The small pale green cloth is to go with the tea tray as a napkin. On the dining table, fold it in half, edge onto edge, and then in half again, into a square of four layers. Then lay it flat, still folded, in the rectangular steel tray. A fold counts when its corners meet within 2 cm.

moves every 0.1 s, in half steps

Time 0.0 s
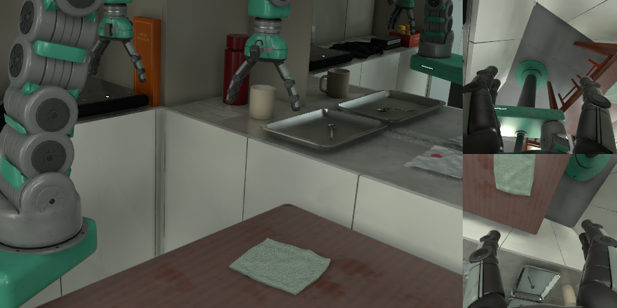C520 R520577561500600500406500535126t500425646i512574647m488574647e472486526 L429579623500600500594500465126t500575645i512426647m488426647e380491587

Lt500499500i500501500m500501500
R509504489499512502500t500506500i500494500m500494500 L509502489501512498500t500494500i500506500m500506500
R523506470500530504500t500512500i500489500m500489500 L525506471504528493500t500488500i500512500m500512500
R535510451500542507500t500511500i500489500m500489500 L542508451506540490500t500489500i500512500m500512500
R542514439499546509500t500509499i500490499m500490499 L556510436506544487500t500491500i500511500m500511500
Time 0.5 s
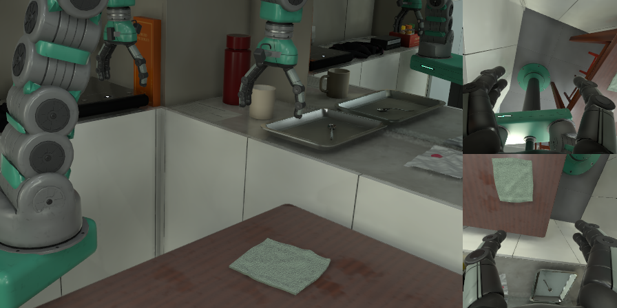C520 R526578553496600501416496555108t500437646i512562647m488562647e477487523 L435581616506600503584497446107t500563646i512439647m488439647e381491582

R544518435498544508500t500507500i500489500m500489500 L568514422506544487500t500493500i500511500m500511500
R544520435498544508500t500506500i500489500m500489500 L579518408505544489500t500494500i500511500m500511500
R544520435498546508500t500506500i500488500m500488500 L586518400507544488500t500494500i500511500m500511500
R546522436499546506500t500506500i500489500m500489500 L586522400506544487500t500494500i500511500m500511500
R544526435499544506500t500507500i500489500m500489500 L588524401506544487500t500493500i500511500m500511500
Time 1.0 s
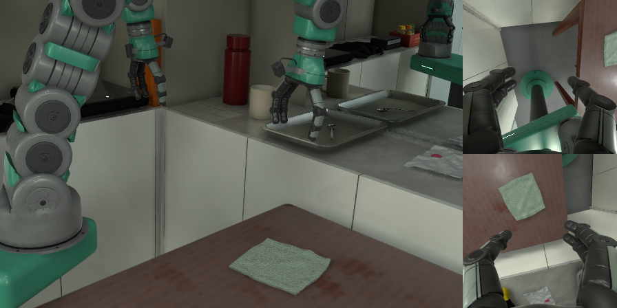C520 R538584536489599503446492584081t500447646i512545647m488545647e489492514 L457586591517599503555493417081t500553646i512455647m488455647e389493568

R541528436498544508500t500508500i500488500m500488500 L588528401506546487500t500492500i500512500m500512500
R540532438498546508500t500509500i500489500m500489500 L590530402506546487500t500491500i500511500m500511500
R538534437498546508500t500509500i500495500m500495500 L589534404504544486500t500491500i500505500m500505500
R537538439499546506500t500509500i500496500m500496500 L586538405506544487500t500491500i500504500m500504500
R535544442499544506500t500509500 L587542408506544487500t500491500
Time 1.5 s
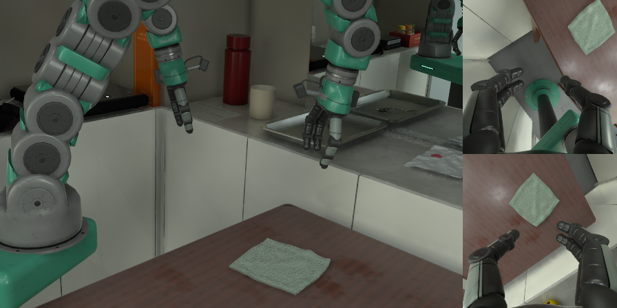C520 R547592521484598507482490598059t500458646i512534647m488534647e501500503 L478594568526597500520495402058t500541646i512466647m488466647e403501556

R531552446499544509500t500502499i500496499m500496499 L588548409504544486500t500498499i500504499m500504499
R526556450498544508500t500509498i500490498m500490498 L585552411504544486500t500491498i500509498m500509498
R521560454499546506500t500504500i500499500m500499500 L584556413505544484500t500496500i500501500m500501500
R514568462499546506500t500507500i500497500m500497500 L583566417507544485500t500493499i500503500m500503500
R506574471499546506500t500500501i500504501m500504501 L579572424506544487500t500500501i500496501m500496501
